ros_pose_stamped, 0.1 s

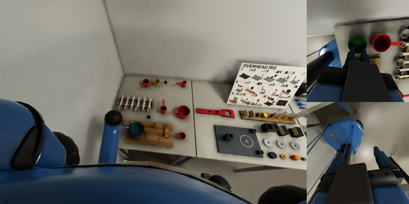R 123 -215 54, 0 0 -100, 0 -100 0, 94. L 301 292 81, 5 25 -97, 98 -17 1, 22. Base. Head 12 58. Camera 97 14 808, 52 11 -85, 21 -98 0
right_pose: {position: {x: 0.1226, y: -0.2154, z: 0.0543}, orientation: {x: 1.000, y: 0.000, z: 0.000, w: 0.000}}
right_gripper: {position: 0.0940}
left_pose: {position: {x: 0.3005, y: 0.2922, z: 0.0812}, orientation: {x: -0.759, y: -0.638, z: -0.100, w: 0.080}}
left_gripper: {position: 0.0217}
base: {forward: 0.0000, left: 0.0000, turn_left: 0.000}
head: {pan: 0.209, tilt: 1.011}

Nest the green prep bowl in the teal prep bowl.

right_pose: {position: {x: 0.1227, y: -0.2153, z: 0.0542}, orientation: {x: 1.000, y: 0.000, z: 0.000, w: 0.000}}
left_pose: {position: {x: 0.3011, y: 0.2944, z: 0.0780}, orientation: {x: -0.759, y: -0.638, z: -0.100, w: 0.080}}
base: {forward: 0.0000, left: 0.0000, turn_left: 0.001}
